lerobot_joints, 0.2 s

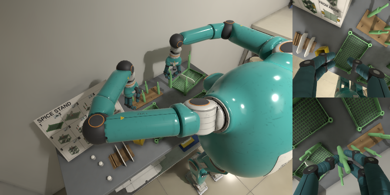R joints 90 29 -67 93 85 -88 22, 429 47 191, 5 12 -99, 51 85 13, 0, tips 0 -11 143, 12 14 146, -12 -2 142. L joints 73 93 -61 122 -80 85 -16, 357 339 218, -1 0 -100, 46 -89 0, 26, tips 0 22 145, 12 -21 147, -12 -21 147. Torso joints 486. Base. Camera -174 498 883, 60 -26 -76, -52 -85 -12
{"right_j1.pos": 90.1, "right_j2.pos": 28.9, "right_j3.pos": -67.3, "right_j4.pos": 93.3, "right_j5.pos": 85.2, "right_j6.pos": -87.6, "right_j7.pos": 22.4, "right_grip.pos": 0, "right_thumb_x.pos": 0.0, "right_thumb_y.pos": -11.0, "right_thumb_z.pos": 143.3, "right_index_x.pos": 11.5, "right_index_y.pos": 13.6, "right_index_z.pos": 146.2, "right_middle_x.pos": -11.5, "right_middle_y.pos": -2.2, "right_middle_z.pos": 141.7, "left_j1.pos": 72.9, "left_j2.pos": 93.1, "left_j3.pos": -61.4, "left_j4.pos": 122.0, "left_j5.pos": -79.9, "left_j6.pos": 85.3, "left_j7.pos": -15.8, "left_grip.pos": 21, "left_thumb_x.pos": 0.0, "left_thumb_y.pos": 22.2, "left_thumb_z.pos": 145.1, "left_index_x.pos": 11.5, "left_index_y.pos": -21.5, "left_index_z.pos": 146.6, "left_middle_x.pos": -11.5, "left_middle_y.pos": -21.3, "left_middle_z.pos": 147.0, "t1.pos": 486.2, "forward.pos": 0.0, "left.pos": 0.0, "turn_left.pos": 0.0}

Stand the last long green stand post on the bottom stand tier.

{"right_j1.pos": 87.4, "right_j2.pos": 38.0, "right_j3.pos": -66.7, "right_j4.pos": 100.2, "right_j5.pos": 87.1, "right_j6.pos": -87.3, "right_j7.pos": 20.5, "right_grip.pos": 0, "right_thumb_x.pos": 0.0, "right_thumb_y.pos": 13.0, "right_thumb_z.pos": 129.1, "right_index_x.pos": 11.5, "right_index_y.pos": -14.5, "right_index_z.pos": 132.1, "right_middle_x.pos": -11.5, "right_middle_y.pos": -8.9, "right_middle_z.pos": 138.8, "left_j1.pos": 72.8, "left_j2.pos": 93.0, "left_j3.pos": -61.4, "left_j4.pos": 122.0, "left_j5.pos": -80.0, "left_j6.pos": 85.3, "left_j7.pos": -15.7, "left_grip.pos": 21, "left_thumb_x.pos": 0.0, "left_thumb_y.pos": 22.0, "left_thumb_z.pos": 145.1, "left_index_x.pos": 11.5, "left_index_y.pos": -21.3, "left_index_z.pos": 146.7, "left_middle_x.pos": -11.5, "left_middle_y.pos": -21.2, "left_middle_z.pos": 147.0, "t1.pos": 486.4, "forward.pos": 0.1, "left.pos": 0.0, "turn_left.pos": 0.0}
